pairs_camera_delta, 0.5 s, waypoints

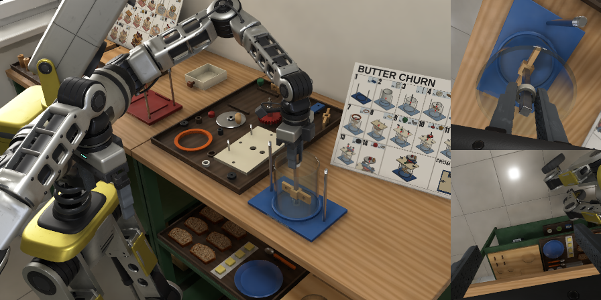R -214 86 978, 7 81 58, -71 -37 60, 110. L 174 26 1340, 7 81 58, 52 -52 67, 22. Base. Camera 970, -7 -81 -58

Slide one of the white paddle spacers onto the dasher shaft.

L: position x=+2 y=+10 z=+8 grip=-22 | base forward=+0 left=+0 turn_left=+0.0
